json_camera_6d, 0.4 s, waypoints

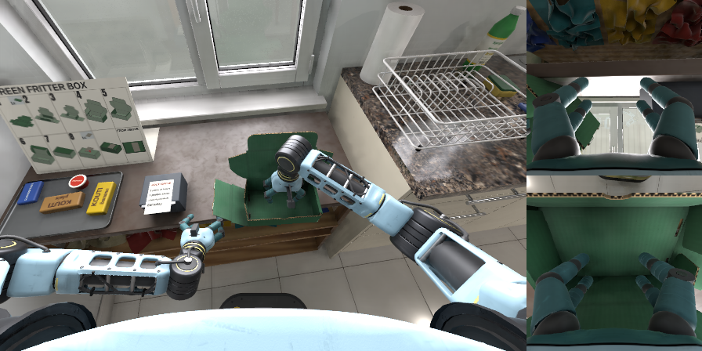R 62 61 679, -4 50 87, -100 5 -7, 65, tips 18 -41 131, 19 40 131, -19 40 131, -19 -40 131. L -180 143 652, -6 -31 95, -100 5 -5, 68, tips 19 42 131, 19 -42 131, -19 -42 131, -19 42 131. Base. Head 0 56. Camera 1398, 0 -56 -83
{"right": {"position": [0.062, 0.061, 0.679], "rotation": [0.074, 0.866, -0.495, -0.997, 0.045, -0.070], "gripper": 0.065, "thumb": [0.018, -0.041, 0.131], "index": [0.019, 0.040, 0.131], "middle": [-0.019, 0.040, 0.131], "ring": [-0.019, -0.040, 0.131]}, "left": {"position": [-0.180, 0.143, 0.652], "rotation": [0.036, 0.949, 0.314, -0.997, 0.054, -0.048], "gripper": 0.068, "thumb": [0.019, 0.042, 0.131], "index": [0.019, -0.042, 0.131], "middle": [-0.019, -0.042, 0.131], "ring": [-0.019, 0.042, 0.131]}, "base": [0.000, 0.000, 0.000], "head": [0.000, 0.979]}

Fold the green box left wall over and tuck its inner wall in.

{"right": {"position": [0.093, 0.073, 0.702], "rotation": [0.079, 0.867, -0.492, -0.997, 0.066, -0.044], "gripper": 0.068, "thumb": [0.018, -0.041, 0.131], "index": [0.019, 0.042, 0.131], "middle": [-0.019, 0.042, 0.131], "ring": [-0.019, -0.042, 0.131]}, "left": {"position": [-0.179, 0.143, 0.652], "rotation": [0.036, 0.949, 0.314, -0.997, 0.054, -0.048], "gripper": 0.068, "thumb": [0.019, 0.042, 0.131], "index": [0.019, -0.042, 0.131], "middle": [-0.019, -0.042, 0.131], "ring": [-0.019, 0.042, 0.131]}, "base": [0.000, 0.000, 0.000], "head": [-0.001, 0.979]}
